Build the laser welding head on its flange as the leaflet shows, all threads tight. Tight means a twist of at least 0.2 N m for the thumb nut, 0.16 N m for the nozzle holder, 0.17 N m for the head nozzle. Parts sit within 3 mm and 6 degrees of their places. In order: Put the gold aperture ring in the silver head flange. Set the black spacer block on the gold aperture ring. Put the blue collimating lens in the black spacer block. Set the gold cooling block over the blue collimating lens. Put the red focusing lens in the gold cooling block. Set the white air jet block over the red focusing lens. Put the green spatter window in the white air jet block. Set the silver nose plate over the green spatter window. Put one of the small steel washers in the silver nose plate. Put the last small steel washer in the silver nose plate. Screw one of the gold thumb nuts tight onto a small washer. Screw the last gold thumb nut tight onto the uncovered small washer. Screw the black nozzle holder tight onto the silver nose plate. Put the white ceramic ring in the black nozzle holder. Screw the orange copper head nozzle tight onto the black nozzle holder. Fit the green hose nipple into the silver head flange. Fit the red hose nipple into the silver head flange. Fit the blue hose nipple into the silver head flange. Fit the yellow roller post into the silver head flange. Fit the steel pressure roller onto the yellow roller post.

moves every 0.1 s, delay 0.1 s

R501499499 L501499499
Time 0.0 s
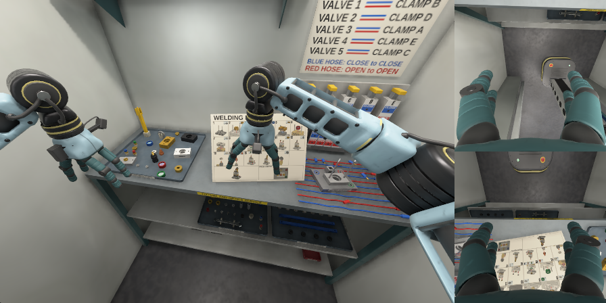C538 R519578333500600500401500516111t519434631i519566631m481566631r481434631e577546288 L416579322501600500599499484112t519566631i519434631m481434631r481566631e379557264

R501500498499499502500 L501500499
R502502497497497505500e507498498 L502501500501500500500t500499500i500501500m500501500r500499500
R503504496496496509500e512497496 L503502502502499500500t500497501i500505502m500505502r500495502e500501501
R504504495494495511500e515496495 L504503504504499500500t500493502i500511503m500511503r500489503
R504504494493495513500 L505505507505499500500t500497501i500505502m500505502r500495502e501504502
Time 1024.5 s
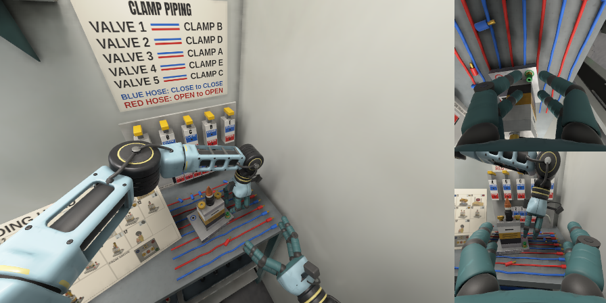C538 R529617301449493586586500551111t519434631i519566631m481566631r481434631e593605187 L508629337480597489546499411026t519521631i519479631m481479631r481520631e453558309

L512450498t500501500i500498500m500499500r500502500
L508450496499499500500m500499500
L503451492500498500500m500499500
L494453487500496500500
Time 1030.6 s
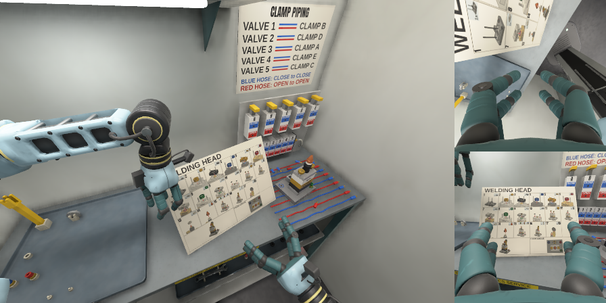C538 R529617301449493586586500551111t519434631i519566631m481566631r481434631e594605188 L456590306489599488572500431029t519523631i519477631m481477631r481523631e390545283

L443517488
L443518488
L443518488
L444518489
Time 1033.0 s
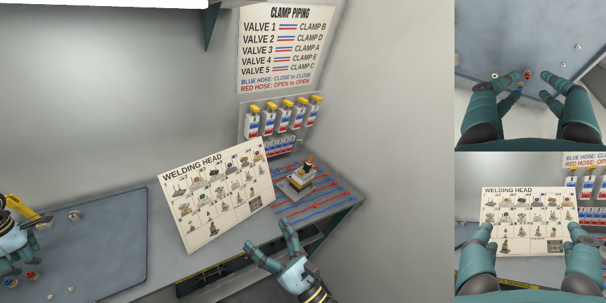C538 R529617301449493586586500551111t519434631i519566631m481566631r481434631e594605188 L356635289489599488573499431029t519523631i519477631m481477631r481523631e378561224

L497522499
L499514499501499501500
L500507500
hold
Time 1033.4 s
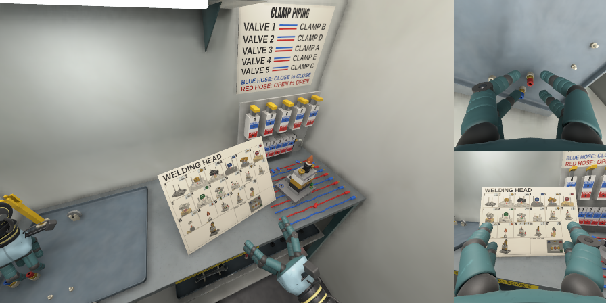C538 R529617301449493586586500551111t519434631i519566631m481566631r481434631e594605188 L355640289488599488573500431029t519523631i519477631m481477631r481523631e377561225

L501500500500500500500
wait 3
L501500499
L500501499
L500503499
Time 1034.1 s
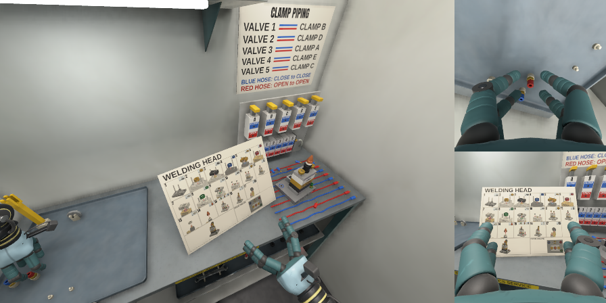C538 R529617301449493586586500551111t519434631i519566631m481566631r481434631e594605188 L355641289488599488573500432029t519523631i519477631m481477631r481523631e377561226

L500505499i500501500m500501500r500498500e500504500
L501506499t500499500i500501500r500499500
L501507498i500501500
L501507498m500501500r500499500
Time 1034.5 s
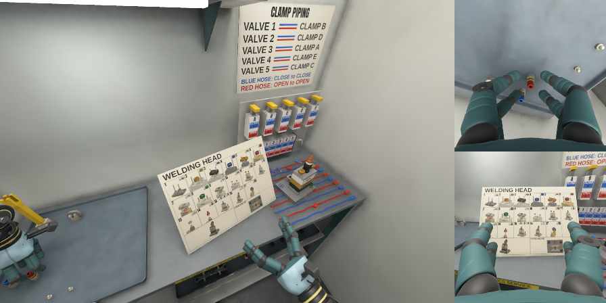C538 R529617301449493586586500551111t519434631i519566631m481566631r481434631e594605188 L355642289488599488573500432028t519522631i519478631m481478631r481522631e377561226

L501507498t500499500
L501507499
L501507499t500499500m500501500
L501507500
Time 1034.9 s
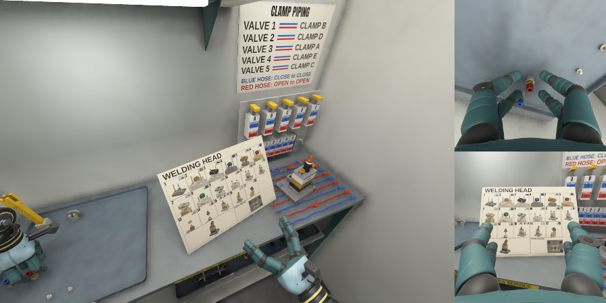C538 R529616301449493586586500551111t519434631i519566631m481566631r481434631e594605188 L355644289488599488573500432027t519522631i519478631m481478631r481522631e377561226

L501507500
L501506499
L501504499
L501503499
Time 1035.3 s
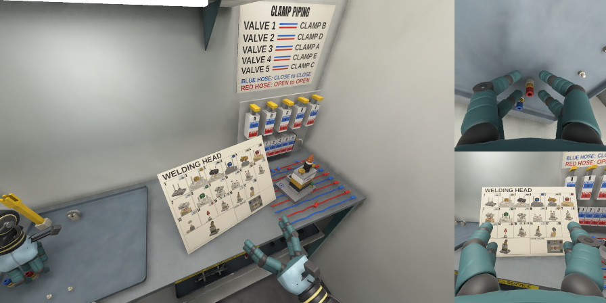C538 R529616301449493586586500551111t519434631i519566631m481566631r481434631e594605188 L355647288488599488573500432027t519521631i519478631m481479631r481521631e377561227

hold
hold
hold
hold
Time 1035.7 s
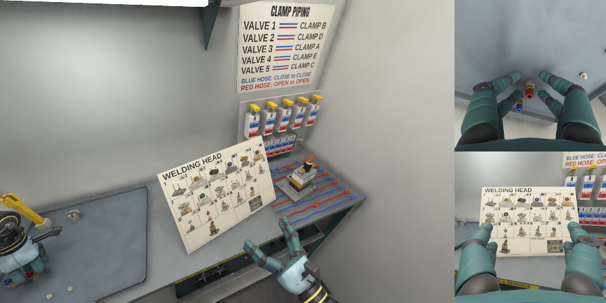C538 R529616301449493586586500551111t519434631i519566631m481566631r481434631e594605188 L355647288488599488573500432027t519521631i519478631m481479631r481521631e377561227

hold
L501499500
L502498500
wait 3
Lt500499500i500502500m500501500r500498500
Lt500498500i500505499m500505499r500495499
L500500500t500499500i500501500m500501500r500498500
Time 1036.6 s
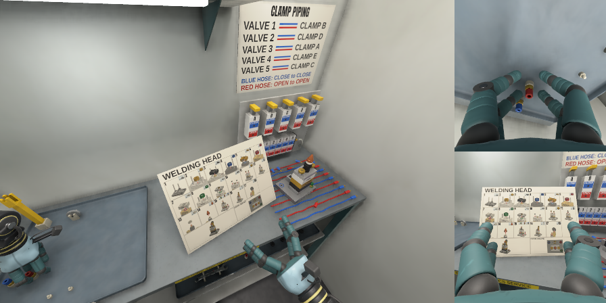C538 R529616301449493586586500551111t519434631i519566631m481566631r481434631e594605188 L355647288488599488573500432023t519520631i519481631m481481631r481519631e377561227

Lt500498500i500503499m500503499r500497499
L500500500t500499500i500500501m500500501r500499500
L500500500t500498499i500503499m500503499r500497499
Lt500495499i500508498m500508498r500492498
Lt500500501i500501500m500501500r500499500
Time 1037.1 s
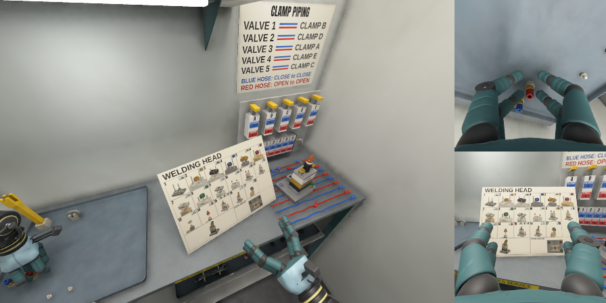C538 R529616301449493586586500551111t519434631i519566631m481566631r481434631e594605188 L355647289488599488573500432017t519517630i519484630m481484630r481516630e377561228

L501499500t500498500i500504499m500504499r500496499
Lt500496499i500506498m500506498r500494498
Lt500494498i500508498m500508498r500492498
Lm500508498r500493498
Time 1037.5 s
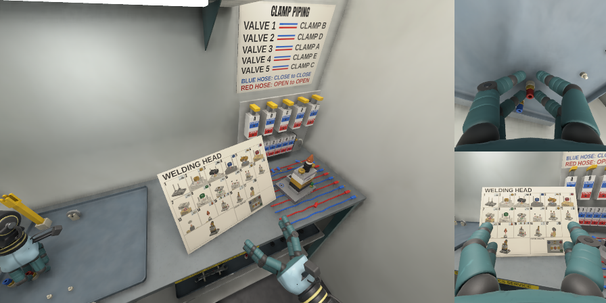C538 R529616301449493586586500551111t519434631i519566631m481566631r481434631e594605188 L355647289488599488573500432010t519514630i519488629m481487630r481513630e377561228

Lt500497499i500504499r500493498
hold
hold
hold
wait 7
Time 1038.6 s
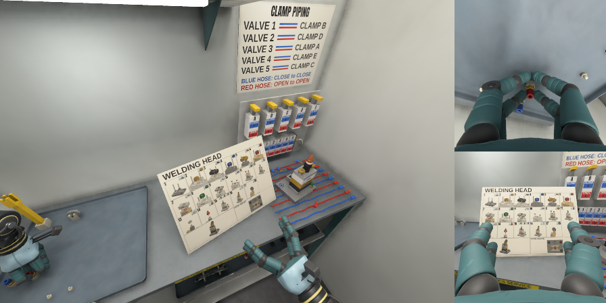C538 R529616301449493586586500551111t519434631i519566631m481566631r481434631e594605188 L355647289488599488573500432001t519510629i519493628m481487630r481513630e377561228

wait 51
L501498500
L501497500
L501496500
L501494499
L502493499
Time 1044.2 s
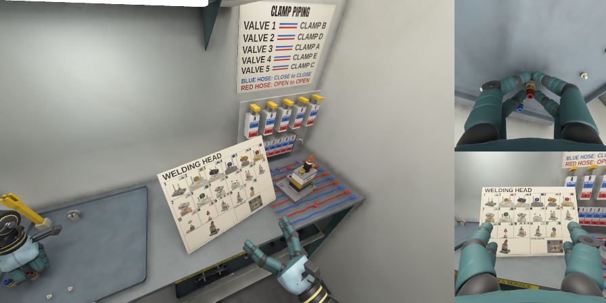C538 R529616301449493586586500551111t519434631i519566631m481566631r481434631e594605188 L355647289488599488573500432001t519510629i519493628m481487630r481513630e377561227

L502492499
L501491500
L501491500
L501491500
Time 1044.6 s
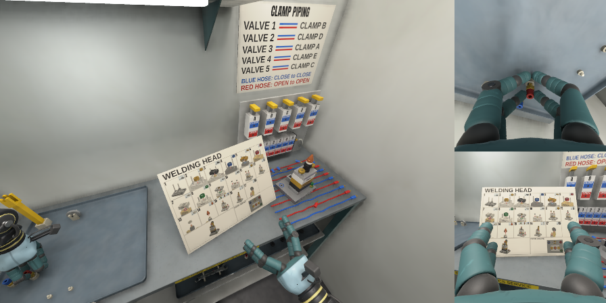C538 R529617301449493586586500551111t519434631i519566631m481566631r481434631e594605188 L355644289488599488573500432001t519510629i519493628m481487630r481513630e377560227

L501491500
L501492499
L501493499e501503496
Re500498500 L501494499
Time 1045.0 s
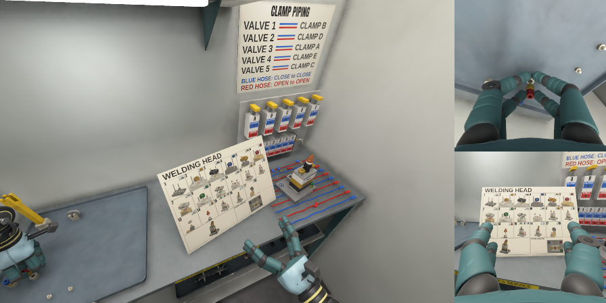C538 R529616301449493586586500551111t519434631i519566631m481566631r481434631e594605188 L355642289488599488573500432001t519510629i519493628m481487630r481513630e377560226

L501495500e501503498
hold
L501498500
hold
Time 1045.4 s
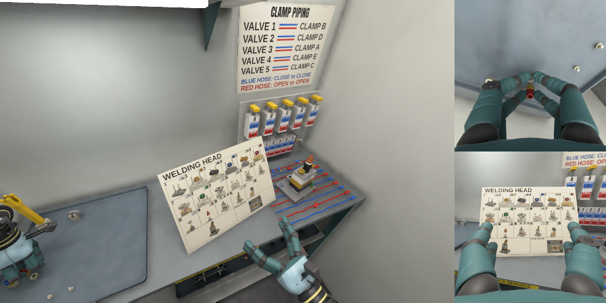C538 R529617301449493586586500551111t519434631i519566631m481566631r481434631e594605188 L355641289488599488573500432001t519510629i519493628m481487630r481513630e377562225

hold
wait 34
L502497499
L504494499
L506489498
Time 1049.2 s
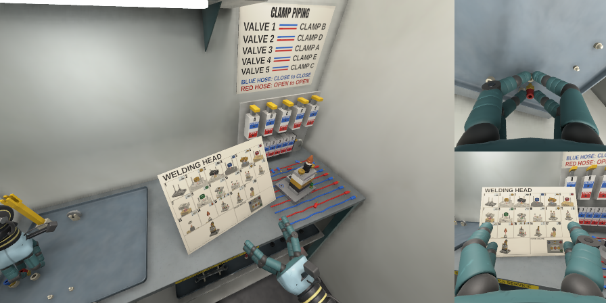C538 R529617301449493586586500551111t519434631i519566631m481566631r481434631e594605188 L355641289488599488573500432001t519510629i519493628m481487630r481513630e378562225

L509486498
L512483498
L516482499
L521481501
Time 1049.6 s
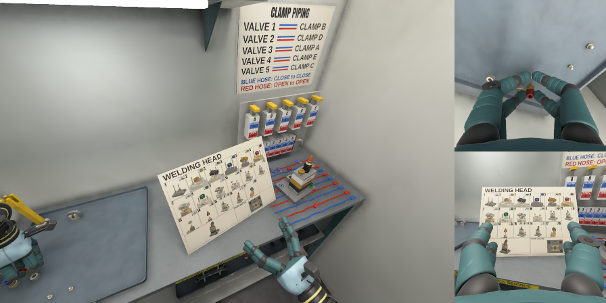C538 R529617301449493586586500551111t519434631i519566631m481566631r481434631e594605188 L358637288488599488573501432001t519510629i519493628m481487630r481513630e378561222

L526481502500499500500
L531481504e501501497
L534483504
L536484505
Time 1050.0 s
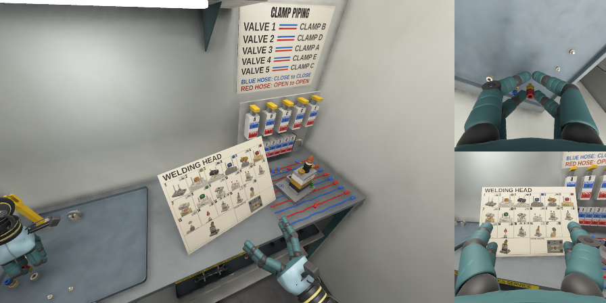C538 R529617301449493586586500551111t519434631i519566631m481566631r481434631e594605188 L367630289488599488573501432001t519510629i519493628m481487630r481513630e378561221

L536486504
L536485505
L536485505e498502507
L537485505
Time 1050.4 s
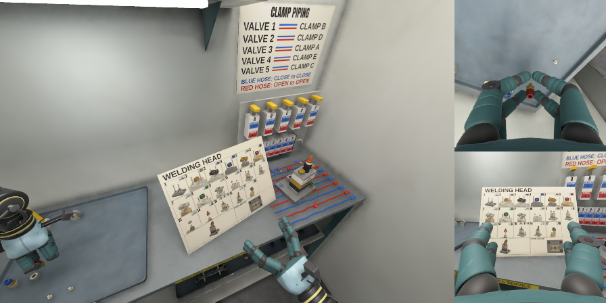C538 R529617301449493586586500551111t519434631i519566631m481566631r481434631e594605188 L376626291488599488573501432001t519510629i519493628m481487630r481513630e378560222

L537485505500499500500
L537485505
L537485505
L536484505
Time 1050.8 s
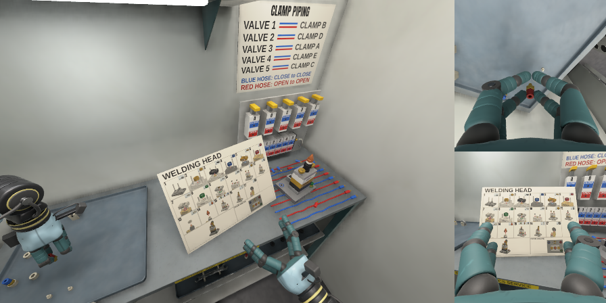C538 R529616301449493586586500551111t519434631i519566631m481566631r481434631e594605188 L389620293488599488574501433001t519510629i519493628m481487630r481513630e377559226

L536484505
L535483504499499499500
L536483504e497502522
L535483505
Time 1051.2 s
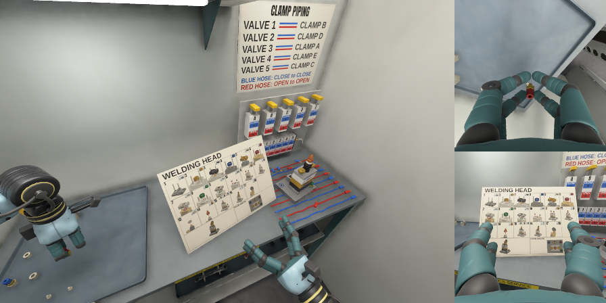C538 R529616301449493586586500551111t519434631i519566631m481566631r481434631e594605188 L400615294488599488574501433001t519510629i519493628m481487630r481513630e376559231

L535483505
L535482506
L535482506500499500500
L535482506
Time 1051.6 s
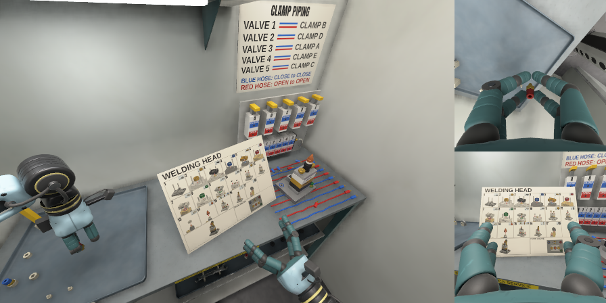C538 R529616301449493586586500551111t519434631i519566631m481566631r481434631e594605188 L409611296488599488575500433001t519510629i519493628m481487630r481513630e375559240

L535483505
L535482505
L535482505
L535482505
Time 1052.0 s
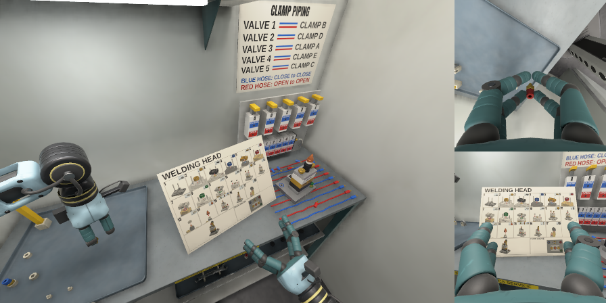C538 R529616301449493586586500551111t519434631i519566631m481566631r481434631e594605188 L420605298488599488575501434001t519510629i519493628m481487630r481513630e376557251

L535483506
L535484506e509488537
L535485506500499500500
L535486506
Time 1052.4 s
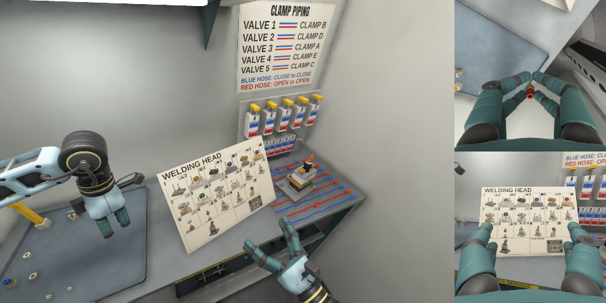C538 R529617301449493586586500551111t519434631i519566631m481566631r481434631e594605188 L431600300488599488575501434001t519510629i519493628m481487630r481513630e378555263

L536487506e515487537
Re501501500 L537487506
L537487506e520486535
Re501503500 L537488506
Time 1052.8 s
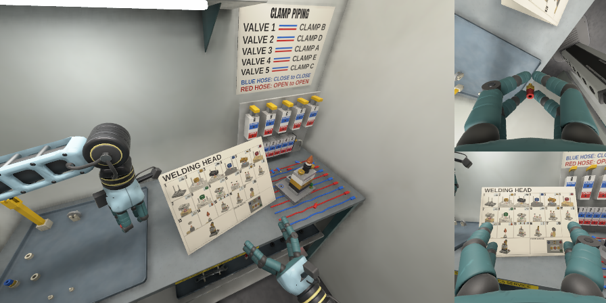C538 R529618301449493586586500551111t519434631i519566631m481566631r481434631e594605188 L444597302488598487576501434001t519510629i519493628m481487630r481513630e384552275

L536487506500499499500
L537488506
L537489506
L537490508
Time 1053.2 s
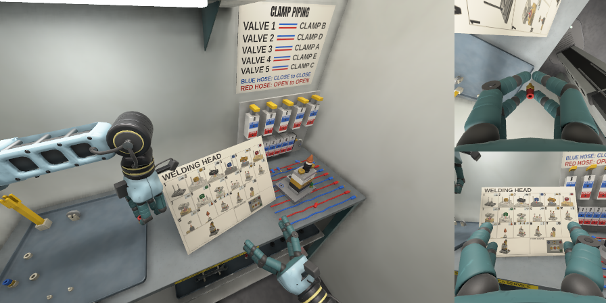C538 R529617301449493586586500551111t519434631i519566631m481566631r481434631e594605188 L455593305488598487576501435001t519510629i519493628m481487630r481513630e391546285

L537491509
L537492508
L537493507501499500500
L537493507
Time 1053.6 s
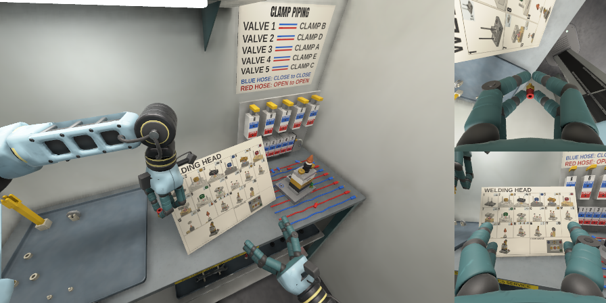C538 R529617301449493586586500551111t519434631i519566631m481566631r481434631e593605188 L465590307488598487576500435001t519510629i519493628m481488630r481513630e400543293

L537494507
L534495507
L531496506
L526496505
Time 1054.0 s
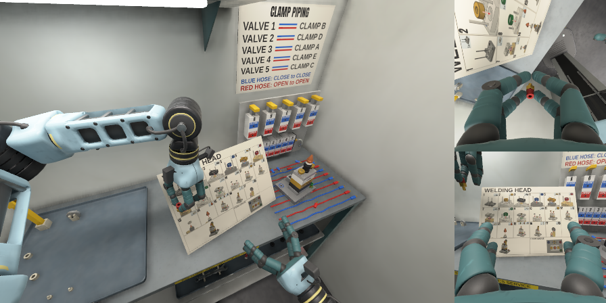C538 R529617301449493586586500551111t519434631i519566631m481566631r481434631e593605188 L476588310488598487577501436001t519510629i519493628m481488630r481513630e410541300

L522497504
L517497503
L512498502
L507499501
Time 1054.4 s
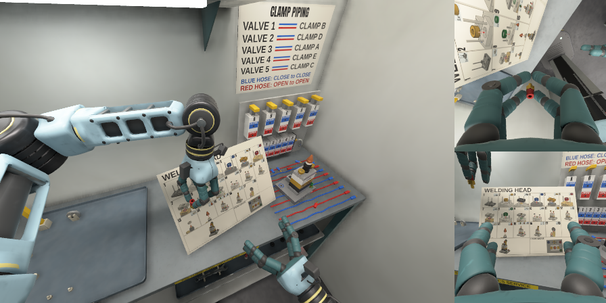C538 R529617301449493586586500551111t519434631i519566631m481566631r481434631e593605187 L483588312488598487577501436001t519510629i519493628m481488630r481513630e416540302

hold
hold
hold
hold
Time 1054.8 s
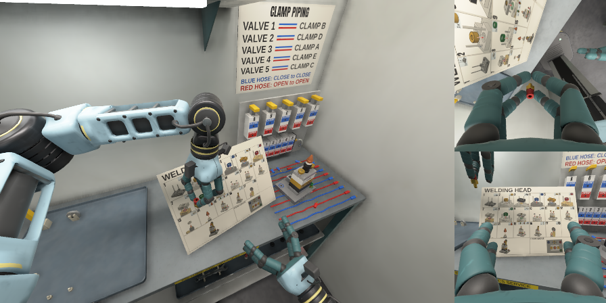C538 R529617301449493586586500551111t519434631i519566631m481566631r481434631e593605188 L484588312488599488577501436001t519510629i519493628m481488630r481513630e417540303

hold
hold
L499500498
hold
hold
L499499499
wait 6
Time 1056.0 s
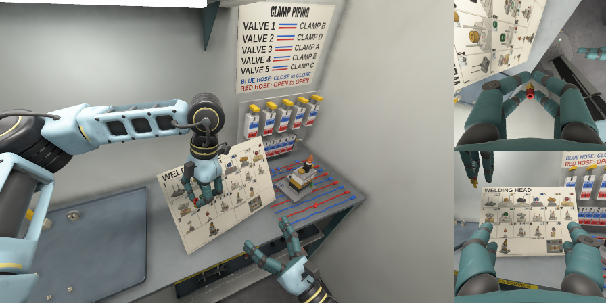C538 R529617301449493586586500551111t519434631i519566631m481566631r481434631e593605188 L484588312488599488577501436001t519510629i519493628m481488630r481513630e417540302

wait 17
B501499500
B503495499
B509488498
B515479496
B521470495
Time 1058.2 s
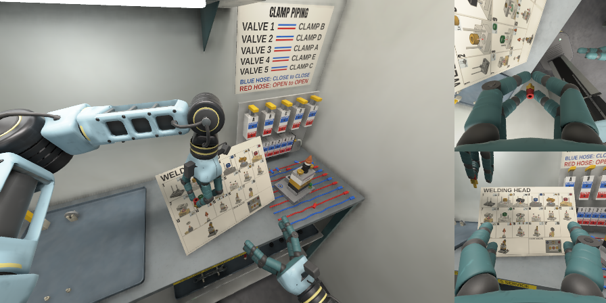C538 R530617301449493586586500551111t519434631i519566631m481566631r481434631e597605189 L484588312489599488577501436001t519510629i519493628m481488630r481513630e420540304

B526463493
B530457492
B534451491
B537447491
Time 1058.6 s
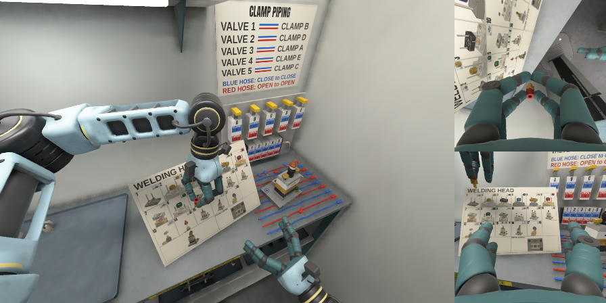C538 R529617301449493586586500551111t519434631i519566631m481566631r481434631e597605189 L484588312488599488577501436001t519510629i519493628m481488630r481513630e420540304

B539444490
B540443489
B540443489
B539445490
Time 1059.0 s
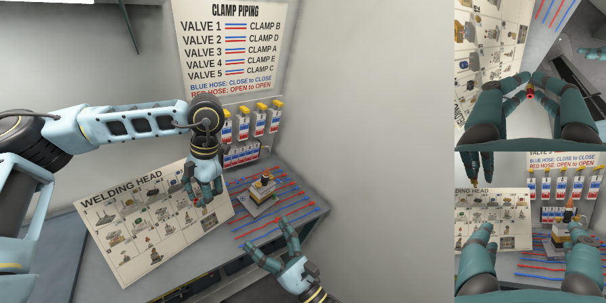C538 R529617301449493586586500551111t519434631i519566631m481566631r481434631e593605187 L484588312488599488577501436001t519510629i519493628m481488630r481513630e416540302

B537447491
B534451491
B530456492
B526463493
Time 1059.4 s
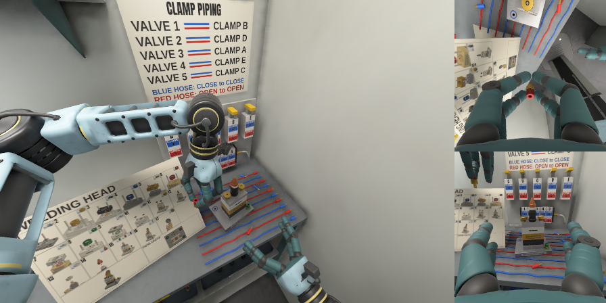C538 R529617301449493586586500551111t519434631i519566631m481566631r481434631e595605188 L484588312488599488577501436001t519510629i519493628m481488630r481513630e418540303

B521470494
B516478496
B510486498
hold
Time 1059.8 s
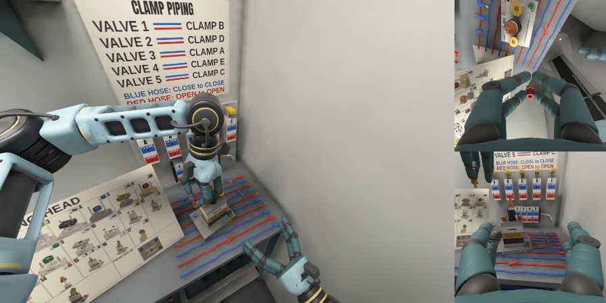C538 R528617300449493586586500551111t519434631i519566631m481566631r481434631e593605187 L483588312488599488577501436001t519510629i519493628m481488630r481513630e416540302

hold
hold
hold
hold
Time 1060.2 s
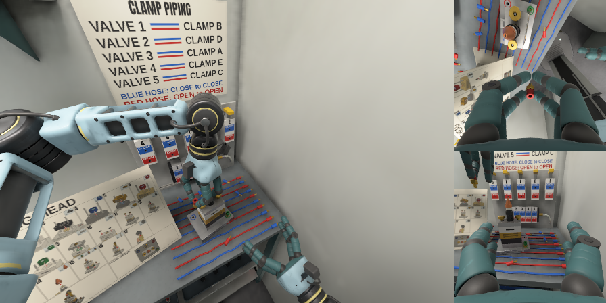C538 R529617301449493586586500551111t519434631i519566631m481566631r481434631e594605188 L484587312489599488577501436001t519510629i519493628m481488630r481513630e417540303

hold
hold
hold
hold
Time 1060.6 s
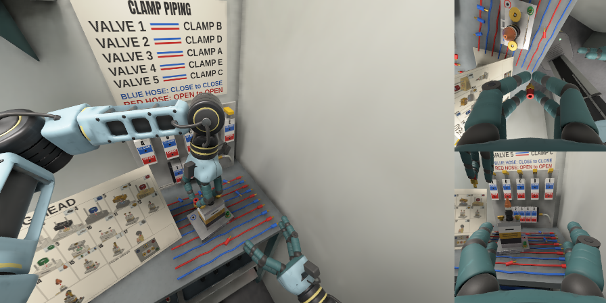C538 R529617301449493586586500551111t519434631i519566631m481566631r481434631e593605187 L484588312488599488577501436001t519510629i519493628m481488630r481513630e416540302

hold
hold
hold
hold
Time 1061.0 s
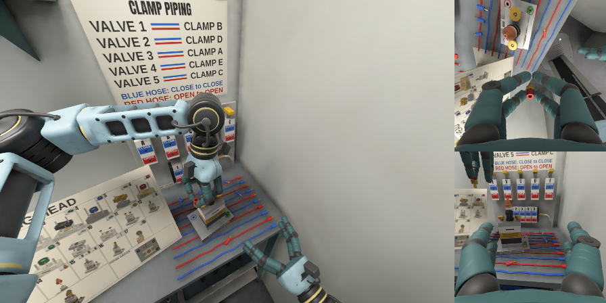C538 R529617301449493586586500551111t519434631i519566631m481566631r481434631e593605188 L484588312488599488577501436001t519510629i519493628m481488630r481513630e417540302

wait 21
L501500501
L503500503
L505500507500499500500
L507499510
L510499513501498499500
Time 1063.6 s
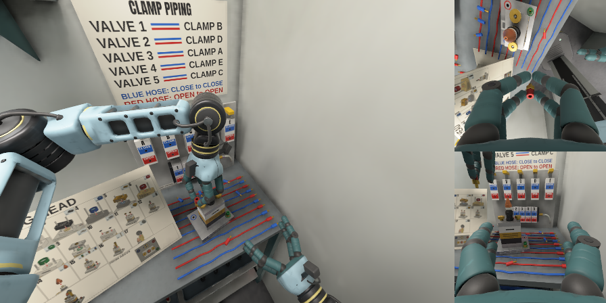C538 R529617301449493586586500551111t519434631i519566631m481566631r481434631e593605188 L485588314488599487577501436001t519510629i519493628m481488630r481513630e418540303

L513500516
L516501519502498499500
L518501522501498499500
L518501523501497499500
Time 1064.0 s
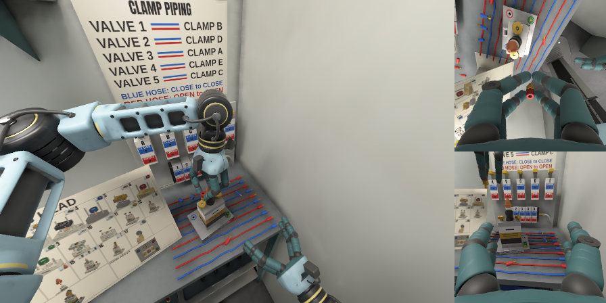C538 R529617301449493586586500551111t519434631i519566631m481566631r481434631e593605188 L489588319489599488578501438001t519510629i519493628m481488630r481513630e423540305

L518500524501497499500
L517501524502497499500
L516503525
L514506525502498499500
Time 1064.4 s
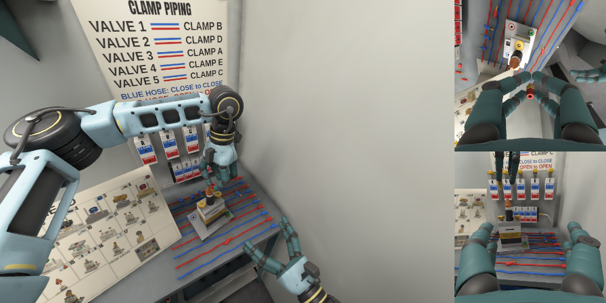C538 R529617301449493586586500551111t519434631i519566631m481566631r481434631e593605187 L495588327490599488580501440001t519510629i519493628m481488630r481513630e430541307

L512509525
L508513524
L504516523
L500519522
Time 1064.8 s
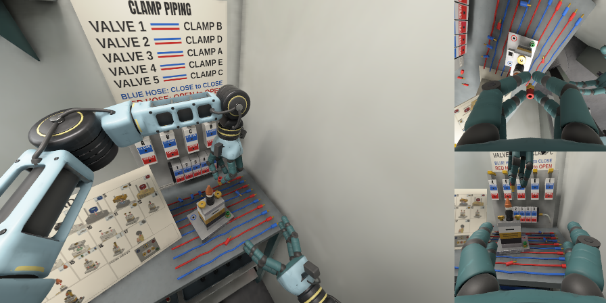C538 R529617301449493586586500551111t519434631i519566631m481566631r481434631e593605187 L499591335491599489581501441001t519510629i519493628m481488630r481513630e436543308

L497521523
L496521523
L495521523
L495521522
